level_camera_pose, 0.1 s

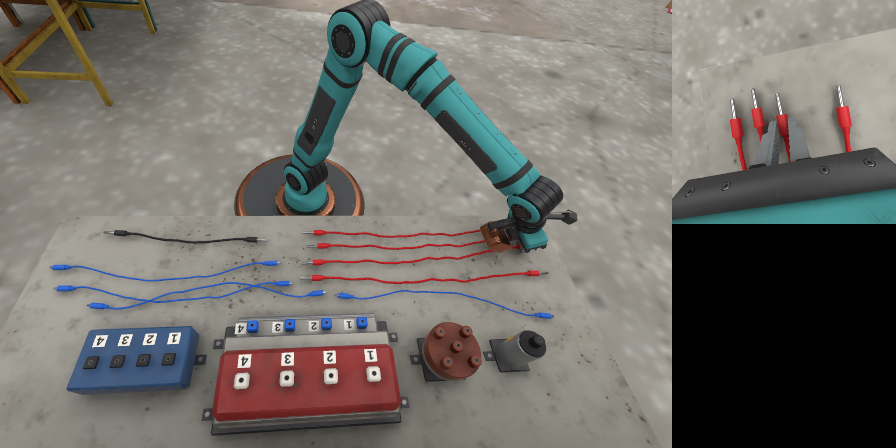R 572 700 465, 42 91 5, 11 0 -99, 13. Base. Camera 720, 6 81 59, 100 -8 0
R643675366542591505511500401013 B500500500

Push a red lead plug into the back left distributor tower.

R642665365539592505513500401000
